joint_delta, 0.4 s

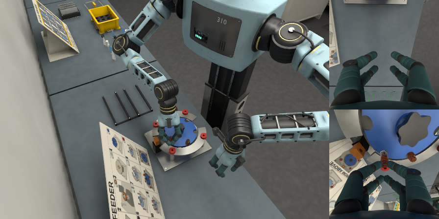R joints 47 23 -83 109 -140 74 126, 374 47 976, 20 28 -94, -74 67 5, 8, tips 18 -11 131, 19 13 131, -19 6 130, -19 -6 130. L joints 65 77 -86 128 72 -77 35, 352 281 1031, 0 0 -100, -95 31 0, 28, tips 19 22 131, 19 -22 132, -19 -22 131, -19 22 131. Torso joints 877. Base. Camera 742 396 1753, -46 -47 -76, -70 71 -2

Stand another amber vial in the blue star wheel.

R493498495487492487496492t500505498i500492497m500494497r500506497 L500500500500500500500501t500500500i500499500m500500500r500499500
